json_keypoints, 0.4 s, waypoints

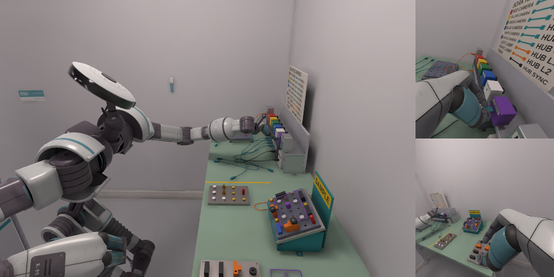R 395 -534 408, -6 70 -71, 97 21 13, 13, tips 22 34 153, 23 81 155, 8 54 93. L 834 607 169, 75 10 -66, 13 -99 0, 0, tips 22 -45 153, 25 -72 155, 9 -56 78. Base. Camera 653 -847 786, -15 91 -40, 99 14 -4
{"right": {"points": [402.0, -618.5, 492.6, 379.4, -537.6, 405.3, 411.3, -530.7, 409.7], "thumb": [21.6, 34.5, 153.3], "index": [23.3, 81.4, 154.7], "middle": [8.5, 54.3, 92.9]}, "left": {"points": [744.0, 595.8, 248.1, 834.9, 597.4, 169.2, 832.4, 617.2, 169.3], "thumb": [21.6, -45.3, 152.7], "index": [24.7, -72.1, 154.6], "middle": [8.9, -55.7, 78.3]}, "base": [0.0, 0.0, 0.000]}

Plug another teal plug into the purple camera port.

{"right": {"points": [403.9, -618.5, 491.8, 381.0, -537.6, 404.6, 413.1, -530.7, 408.9], "thumb": [21.6, 33.9, 152.5], "index": [23.2, 81.5, 154.7], "middle": [8.4, 53.5, 92.9]}, "left": {"points": [750.0, 595.0, 245.9, 841.1, 596.2, 167.2, 838.7, 616.1, 167.3], "thumb": [27.0, -64.4, 145.6], "index": [28.3, -50.9, 146.4], "middle": [8.8, -55.8, 79.0]}, "base": [0.2, 0.0, -0.001]}
